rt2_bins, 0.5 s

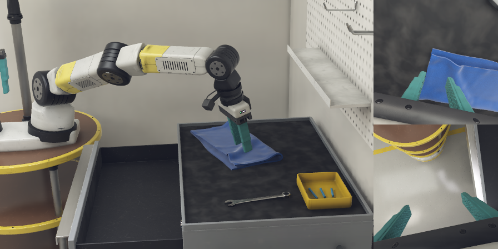R 511 51 1230, 0 0 -100, 0 100 0, 110. L 501 755 1028, -14 21 -97, -93 -36 5, 45. Camera 2135 569 1726, -93 2 -36, 3 100 -4

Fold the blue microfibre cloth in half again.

0 128 128 128 128 128 128 0 124 143 93 141 132 124 151
